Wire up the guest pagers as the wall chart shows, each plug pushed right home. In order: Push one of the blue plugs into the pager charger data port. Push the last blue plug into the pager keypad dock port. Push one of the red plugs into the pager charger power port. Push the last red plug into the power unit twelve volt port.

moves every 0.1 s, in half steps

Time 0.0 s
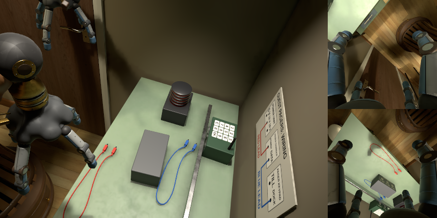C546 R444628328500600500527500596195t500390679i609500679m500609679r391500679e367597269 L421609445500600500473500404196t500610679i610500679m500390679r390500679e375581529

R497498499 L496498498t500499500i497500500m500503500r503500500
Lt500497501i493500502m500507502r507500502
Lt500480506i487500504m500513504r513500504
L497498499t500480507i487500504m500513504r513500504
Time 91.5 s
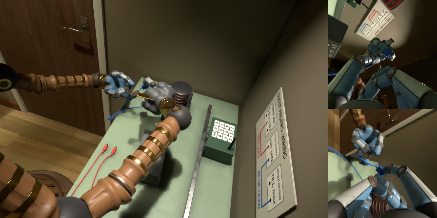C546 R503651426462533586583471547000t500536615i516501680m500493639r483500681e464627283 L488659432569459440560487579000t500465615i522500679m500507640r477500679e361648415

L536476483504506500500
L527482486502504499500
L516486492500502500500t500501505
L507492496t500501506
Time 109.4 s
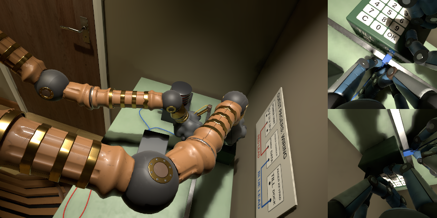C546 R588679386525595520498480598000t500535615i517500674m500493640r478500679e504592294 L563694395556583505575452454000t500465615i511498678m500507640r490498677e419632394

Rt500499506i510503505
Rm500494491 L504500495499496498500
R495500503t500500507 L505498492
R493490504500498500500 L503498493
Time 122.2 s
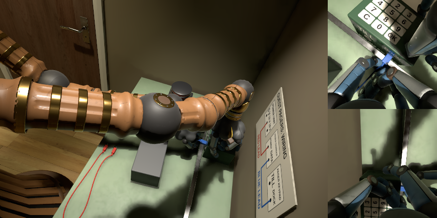C546 R581683372498596474450522584000t500535615i515500679m500493639r404490678e505585326 L564694394555583509578453459000t500465615i512499678m500507640r492498676e420631392

Rt500500507
Rm500494491
hold
Rt500498504m500494491
hold
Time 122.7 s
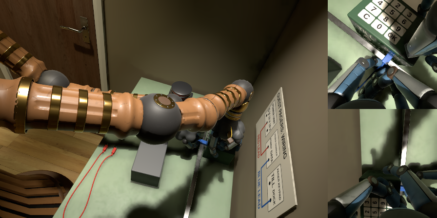C546 R581683373498596474451522584000t500535615i515500679m500493640r404490677e505585325 L564694394555583509578453459000t500465615i512499678m500507639r492498676e420631392

hold
R491500508500490500500t500499505 L502496499
R498502504498490497500t500500506m500494491 L500496500
R504502502499492494500 L497494499
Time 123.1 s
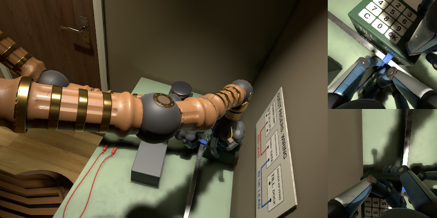C546 R582684372501596473450524583000t500535615i515500679m500493639r408493678e505585326 L563694394555583509578452459000t500465615i512500678m500507640r492499676e420631392

R505504501499492494500t500500507r513511502 L496494500
R506504499498492492500 L496496500
R508504498498494492500r509507501 L494496501
R507502496t500499504m500494491r508507500
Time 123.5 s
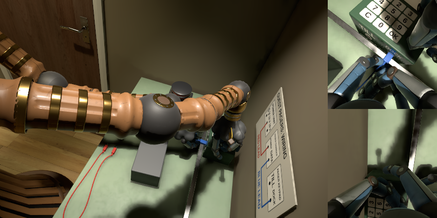C546 R585685372507596471450528582000t500535615i515500679m500493639r417499680e505586326 L563694394555583509578452459000t500465615i512503678m500507639r492502676e419633392

R503498498r507505500 Li490496495r507497497
R499486498t500499504r506504500 Li488493493r509495495
R497474499t500499505m500494491 Li488492493r509494495
R497458499t500499506 Lt500501504i488492493m500506491r511496493
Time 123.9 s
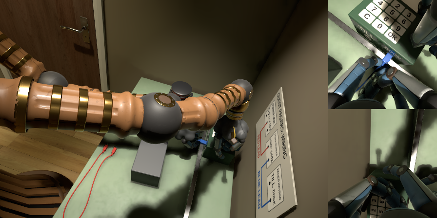C546 R587682371507596471449528581000t500535614i515500679m500493639r422503680e505584325 L563694394556583509578452459000t500465615i512498679m500507640r492497677e419632392

R494446501r504502500e506472494 Li488494493r511498493
R488436503t500500507e510466489 Li488497493r511502493
R484432505e508466486
R483430503500500500500
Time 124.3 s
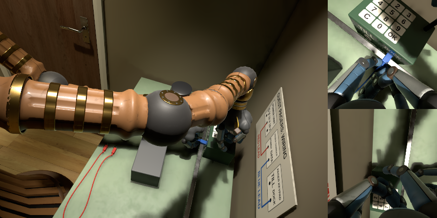C546 R585670372508596471449528581000t500535615i515500679m500493639r425505680e508577319 L563694394556583509578452459000t500465614i512498679m500508640r492498676e419633392

R486432504t500499504
R489438502m500494491
R492444502
R494456501t500499505
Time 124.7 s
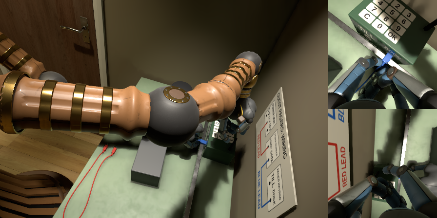C546 R583655373508596472449528581000t500535614i515500679m500493639r425505680e510570314 L563694394556583509578452459000t500466614i512499679m500508640r492498676e419633392

R493468500t500499506
R494482501
Rt500500507
hold
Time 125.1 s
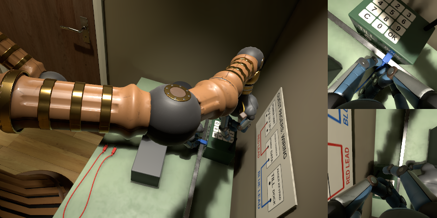C546 R583653373508596471449528581000t500535615i515500679m500493639r425505680e510568314 L563694394556583509578452459000t500466614i512499679m500508640r492498676e419633392

hold
Rt500498504
Rm500494492
Lt500500508i505500501m500506491r495500501
Rt500499505m500494491
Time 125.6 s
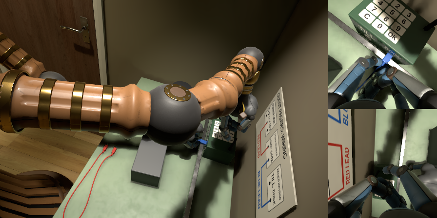C546 R583653373508596471449528581000t500534614i515500679m500493639r425505680e510568314 L563694394556583509578452459000t500465615i513499679m500507640r492498676e419633392

Rt500500506 Lt500501505i505500501m500506491r495500501
Lt500501504i505500501m500506491r495500501
Rt500500507 Li505501500r495501500
Li505501500r495501500
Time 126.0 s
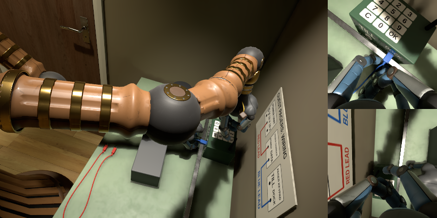C546 R583653373508596471449528581000t500535615i515500679m500493639r425505680e510568314 L563694394556583509578452459000t500465614i520499680m500508639r485499677e418633392

Lt500501506i504501500r494501501
Rt500499504m500494491 Li502500499r494501501
Lt500500507r496501501
hold
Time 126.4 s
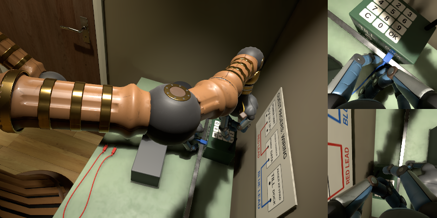C546 R583653373508596471449528581000t500535615i515500679m500493639r425505680e510568314 L563694394556583509578452459000t500465615i522500679m500507639r479500678e418633392

Rt500499505
Rt500499506 Lt500501504
Lm500506491r499500501
Rt500500507i505500500r513498499
Rr505496502 Lt500501505
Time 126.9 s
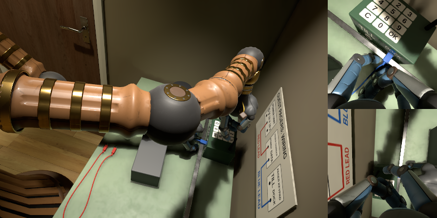C546 R583653373508596471449528581000t500535615i517500679m500493639r432504680e510568314 L563694394556583509578452459000t500465614i522500678m500507639r478500679e418633392

Ri505500500r505496502 Lt500501506
Rt500499504i504500500r505497502
Rt500498504r505499502 Lt500500507
Rr505499502
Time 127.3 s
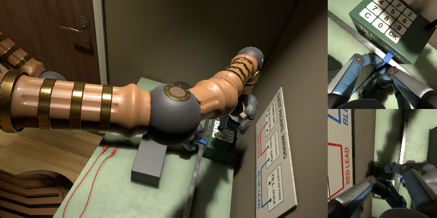C546 R583653373508596471449528581000t500535614i522500679m500493639r436500683e510568314 L563694394556583509578452459000t500465615i522500678m500507639r477500679e418633392

Rt500499505r505500502
Rt500500506r507500501 Lt500501504
Rr508500500
Rt500500507r509500500
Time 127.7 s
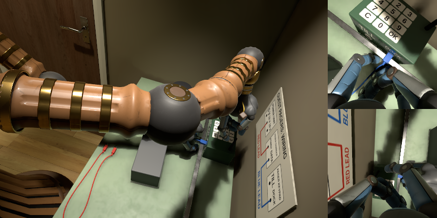C546 R583653373508596471449528581000t500535615i522500679m500493638r444500684e510568314 L563694394556583509578452459000t500465614i522500678m500507639r477500679e418633392

Rr509500500 Lt500501505
Rr508500500 Lt500501506
Rt500498504r509500499
Rr509500499 Lt500500507
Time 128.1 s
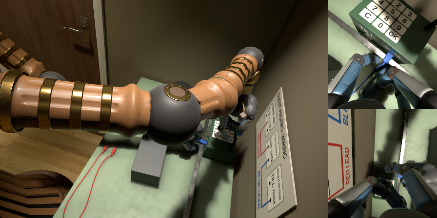C546 R583653373508596471449528581000t500535615i522500679m500493639r455500683e510568314 L563694394556583509578452459000t500465614i522500678m500508638r477500679e418633392

Rr509500499
Rt500499505r509500499
Rt500500506r509500499 Lt500501504
Rr509500498 Lt500502504
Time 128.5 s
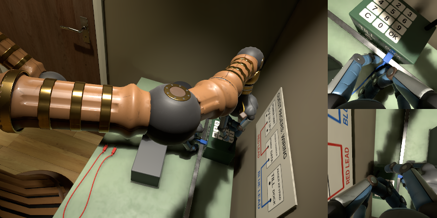C546 R583653373508596471449528581000t500535615i522500679m500492639r466500682e510568314 L563694394556583509578452459000t500465615i522500678m500507639r477500679e418633392

Rt500500507r509500497
Rr509500497 Lt500501505
R498496501r508500498 L496496500t500500506
R498490501t500499504e499492517 L496490500e509482504
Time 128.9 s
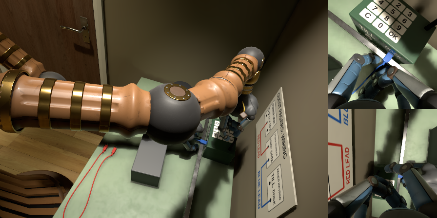C546 R583652373507596471449528581000t500535615i522500679m500493639r476500679e510568314 L563694394555583509578452459000t500465614i522500678m500508639r477500679e418633392

R496480500e499480517 L498478501t500500507e509470504
R496466500e498472515 L498466501e511458503
R496456500t500499505e498468513 L496456500e510452501
R496446500t500499506e498460513 L496446500t500501504e510450501
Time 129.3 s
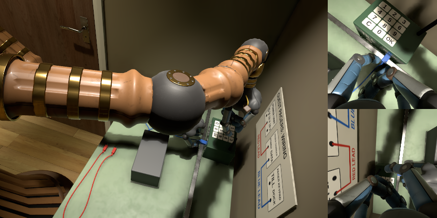C546 R583644373508596471449528581000t500535614i522500679m500493639r478500679e510561314 L563686394556583509578452459000t500465615i522500678m500507639r477500679e418627392

R496448500e499462514 L497448502t500502504e510450501
R496456500t500500507e498466515 L497456502e511450503
R496460500e498466515 L497460499t500501505e511450503
R497458499e498466515 L497460499t500500506e511450503
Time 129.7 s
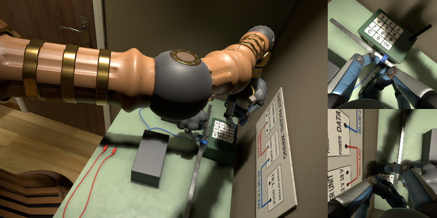C546 R583635373508596471449528581000t500535615i522500679m500493639r478500679e510551314 L563676394556583509578452459000t500465614i522500678m500508639r477500679e418618392

R496456500t500498504e498466515 L497458502e510450501
R496458500e498464515 L497458502t500500507e510450501
R496460500e498466515 L496458500e509452504
R496460500t500499505e498468515 L496460500e509452504
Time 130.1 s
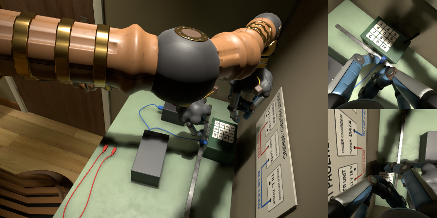C546 R583626373508596471449528581000t500534614i522500679m500492639r478500679e510542314 L563667394556583509578452459000t500465615i522500678m500507639r477500679e418609392

R496460500t500500506e498466515 L497460502t500502504e511450503
R496458500e498466515 L497458502e510450501
R496458500t500500507e498466515 L496458500e510450501
R496462500e499468517 L496462500t500501505e511448503
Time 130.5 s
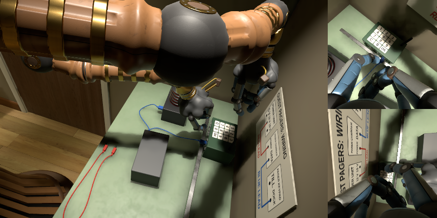C546 R583617373508596471449528581000t500535615i522500679m500493639r478500679e510534314 L563659394556583509578452459000t500466614i522500678m500508639r477500679e418600392

R496472500e497472518 L496472500t500500506e512450504
R496484500t500499504 L497484502e511466503
Lt500500507e511484503
hold
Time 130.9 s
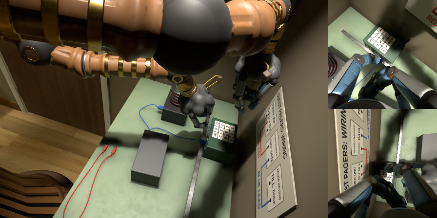C546 R583615373507596471449528581000t500535614i522500679m500493639r478500679e510529314 L563656394555583509578452459000t500465615i522500678m500507639r477500679e418594392

Rt500499505 L497496499
Rt500499506 Lt500501504
hold
R485500502t500500507 L488496507
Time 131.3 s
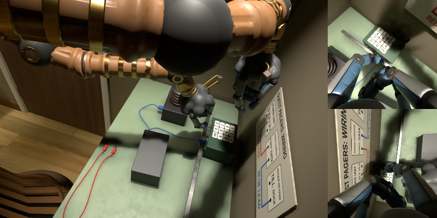C546 R583615373508596471449528581000t500535614i522500679m500493639r478500679e510529314 L563656394556583509578452459000t500465614i522500678m500507639r477500679e418595392

R470510504500502500500 L477496516497500499500t500501505
R447522504502506499500 L460496527493498497500t500501506
R427530507502508499500t500498504 L445496536490496495500
R411538507503512498500 L433498543484496493500t500500507
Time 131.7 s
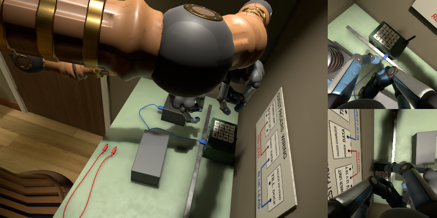C546 R570621374507596472453528584000t500535614i522500679m500493639r478500679e510533307 L553656400558582505577448464000t500465614i522500678m500508638r477500679e409603394

R397546508503516498500e495536468 L425498550477496493500
R393550509504518500500t500499505e493538474 L420500553471494492500
R395550512506520499500t500500506e491544477 L421500555469494491500t500501504
R395548512506524499500e489546478 L421500555464494491500t500502504
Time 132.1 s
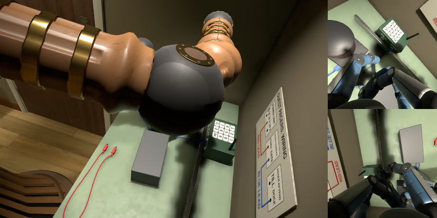C546 R547632376506597475467526591000t500535615i522500679m500492639r478500679e508541298 L536655411563577490574436480000t500465615i522500678m500507639r478500679e391616401

R394548510507526500500t500500507e488548479 L419500556462494491500
R395548508507528500500e485550483 L419502556458494493500t500501505
R393548509506530499500e483552487 L421502555456494494500t500500506
R393548509506528499500t500499504 L421502555455496495500
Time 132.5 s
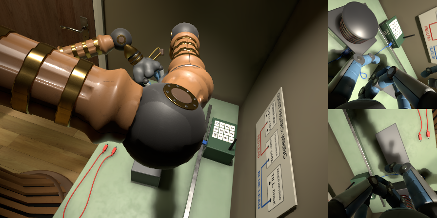C546 R524643378503598479488521597000t500535615i522500679m500493639r478500679e505551293 L519656423568567471571430505000t500465614i522500678m500508639r478500679e375624408

R394548510507528500500t500498504 L419500556456498496500t500500507
R397550511505528501500 L419498556457498498500
R396550509505526501500t500499505e476556498 L421500555458498500500
R396550509504524500500t500500506 L421502555461500501500t500502504
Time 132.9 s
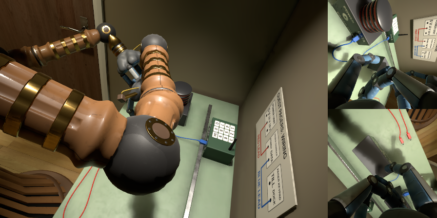C546 R501655380500599483509517598000t500535614i522500679m500492639r478500679e500564290 L501655434570555454570434528000t500465615i522500679m500507639r478500679e363627413

R395548508504522500500 L422502552463502501500
R397546508503520501500t500500507 L423502551468502501500
R406542508503516501500 L430500550473502502500t500501505
R417538506503512501500e476540510 L437500543480502503500t500500506
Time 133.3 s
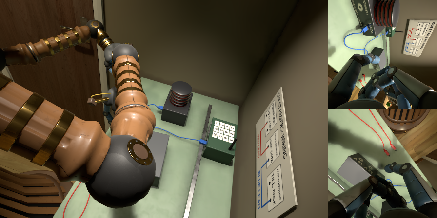C546 R479665382498599486523514596000t500535615i522500679m500493639r478500679e492577290 L485655445569544443571443541000t500466614i522500679m500508639r478500679e358628416

R429532506503508501500t500498504e480532510 L446500535485502502500
R442526505501506502500e483528510 L457502529488502500500t500500507
R453522503501504502500 L465500524493502500500
R471514502500502500500t500499505 L477500512
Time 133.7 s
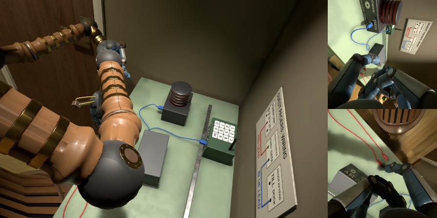C546 R467671383497599487527514595000t500534614i522500679m500492639r478500679e488584291 L477655450568540439571446544000t500465615i522500679m500507639r478500679e356628418

Rt500500506 L490498503498500501500t500501504
hold
R499498498t500500507
Lt500501505
